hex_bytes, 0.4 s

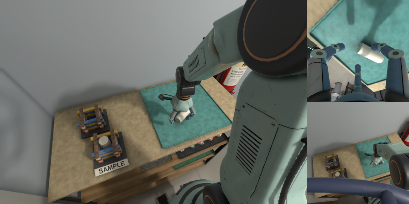R 123 565 374, 0 100 0, 68 0 73, 73, tips 0 -45 147, 39 22 146, -39 22 146. Base. Head -22 51. Camera 1533, 0 77 63, 100 0 0

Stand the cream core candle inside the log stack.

7FB80882A8008008007B8800800800800800800800800800800800800800800
